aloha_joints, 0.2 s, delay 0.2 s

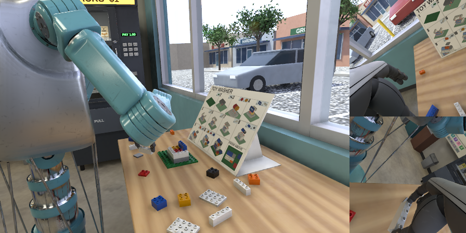R joints 21 42 -45 116 65 -64 -60, 325 -119 69, 16 4 -99, -21 98 0, 37, tips 14 11 124, 16 83 126, 6 44 67. L joints 18 -6 -27 137 -18 -115 15, 397 104 242, 0 0 -100, -100 0 0, 96, tips 15 12 123, 21 -106 124, 4 -106 125. Torso joints 318. Base. Camera -122 -809 385, 64 73 -24, 74 -67 -7
[0.319, -0.113, -0.473, 2.391, -0.322, -2.011, 0.254, 1.00, 0.015, 0.012, 0.123, 0.021, -0.106, 0.124, 0.004, -0.106, 0.125, 0.362, 0.739, -0.794, 2.026, 1.139, -1.122, -1.056, 0.39, 0.014, 0.011, 0.124, 0.016, 0.083, 0.126, 0.006, 0.044, 0.067, 0.318, 0.000, 0.000, 0.000]

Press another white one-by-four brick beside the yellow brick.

[0.318, -0.112, -0.473, 2.390, -0.322, -2.010, 0.254, 1.00, 0.015, 0.012, 0.123, 0.021, -0.106, 0.124, 0.004, -0.106, 0.125, 0.222, 0.707, -0.651, 2.202, 0.784, -1.123, -0.511, 0.23, 0.018, 0.041, 0.118, 0.018, 0.054, 0.120, 0.006, 0.045, 0.063, 0.319, 0.000, 0.000, 0.000]
